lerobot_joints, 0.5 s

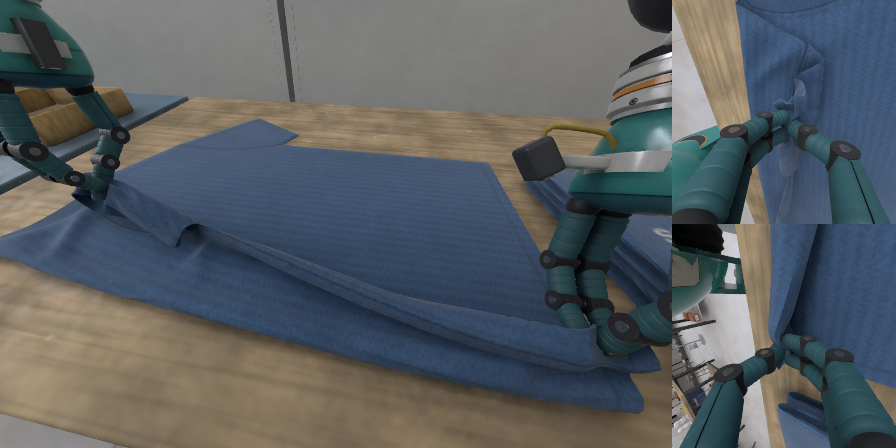R joints 76 42 -77 95 106 -100 56, 316 -130 55, -55 -13 -82, 80 19 -57, 0, tips 0 -7 145, 12 6 146, -12 7 146. L joints -47 135 25 116 -58 54 29, 279 369 86, -24 -5 -97, 97 5 -24, 0, tips 0 11 145, 12 -2 146, -12 -2 147. Torso joints 487. Base. Head 22 45. Camera 184 31 226, 66 27 -71, 37 -93 0
{"right_j1.pos": 75.9, "right_j2.pos": 41.9, "right_j3.pos": -76.6, "right_j4.pos": 95.0, "right_j5.pos": 106.3, "right_j6.pos": -99.8, "right_j7.pos": 55.8, "right_grip.pos": 0, "right_thumb_x.pos": 0.0, "right_thumb_y.pos": -6.6, "right_thumb_z.pos": 145.2, "right_index_x.pos": 11.5, "right_index_y.pos": 6.4, "right_index_z.pos": 145.9, "right_middle_x.pos": -11.5, "right_middle_y.pos": 6.6, "right_middle_z.pos": 146.2, "left_j1.pos": -46.9, "left_j2.pos": 135.3, "left_j3.pos": 25.0, "left_j4.pos": 116.1, "left_j5.pos": -57.8, "left_j6.pos": 53.9, "left_j7.pos": 29.3, "left_grip.pos": 0, "left_thumb_x.pos": 0.0, "left_thumb_y.pos": 11.4, "left_thumb_z.pos": 145.2, "left_index_x.pos": 11.5, "left_index_y.pos": -1.9, "left_index_z.pos": 145.9, "left_middle_x.pos": -11.5, "left_middle_y.pos": -1.8, "left_middle_z.pos": 146.5, "t1.pos": 486.9, "forward.pos": 0.0, "left.pos": 0.0, "turn_left.pos": 0.0, "pan.pos": 22.0, "tilt.pos": 45.0}

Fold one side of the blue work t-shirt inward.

{"right_j1.pos": 76.0, "right_j2.pos": 42.9, "right_j3.pos": -76.1, "right_j4.pos": 97.2, "right_j5.pos": 107.0, "right_j6.pos": -99.9, "right_j7.pos": 57.1, "right_grip.pos": 0, "right_thumb_x.pos": 0.0, "right_thumb_y.pos": 14.9, "right_thumb_z.pos": 132.9, "right_index_x.pos": 11.5, "right_index_y.pos": -9.7, "right_index_z.pos": 137.9, "right_middle_x.pos": -11.5, "right_middle_y.pos": -10.7, "right_middle_z.pos": 137.8, "left_j1.pos": -36.2, "left_j2.pos": 130.9, "left_j3.pos": 22.0, "left_j4.pos": 120.3, "left_j5.pos": -56.6, "left_j6.pos": 62.4, "left_j7.pos": 35.3, "left_grip.pos": 0, "left_thumb_x.pos": 0.0, "left_thumb_y.pos": -10.4, "left_thumb_z.pos": 133.6, "left_index_x.pos": 11.5, "left_index_y.pos": 13.4, "left_index_z.pos": 137.9, "left_middle_x.pos": -11.5, "left_middle_y.pos": 15.2, "left_middle_z.pos": 137.7, "t1.pos": 487.0, "forward.pos": 0.1, "left.pos": 0.1, "turn_left.pos": 0.0, "pan.pos": 22.1, "tilt.pos": 45.0}
